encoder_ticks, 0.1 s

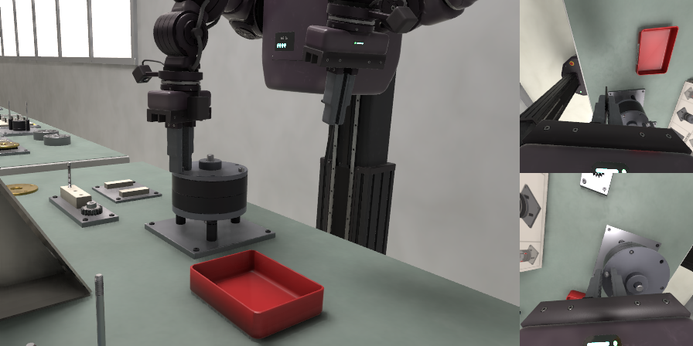R joints 115 -8 -124 84 -55 28 -108, 464 76 134, 0 0 -100, -93 -37 0, 16. L joints 159 76 -145 133 -84 26 40, 333 286 231, -4 -17 -98, 98 -21 -1, 5. Torso joints 777. Base. Camera 855 725 293, -64 -74 -22, -76 65 4
3361,1961,640,3007,1425,2368,815,16,3861,2917,394,3560,1089,2349,2499,5,777,0,0,2048

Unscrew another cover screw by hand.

3319,1978,692,2988,1353,2331,1068,16,3861,2917,394,3560,1089,2349,2499,0,777,0,0,2048
